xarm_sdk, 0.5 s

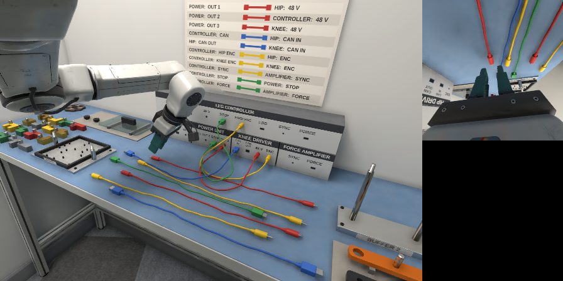R 742 249 55, -3 50 -86, -100 -7 0, 23. Base. Camera 218 -197 407, 81 39 -44, 46 -89 4
arm.set_servo_cartesian([742.3, 249.3, 54.5, -179.7, 30.2, -85.8])
arm.set_gripper_position(204)
base.move(0.0, 0.0, 0.0)

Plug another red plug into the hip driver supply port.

arm.set_servo_cartesian([744.4, 248.6, 17.9, -179.8, 30.1, -86.8])
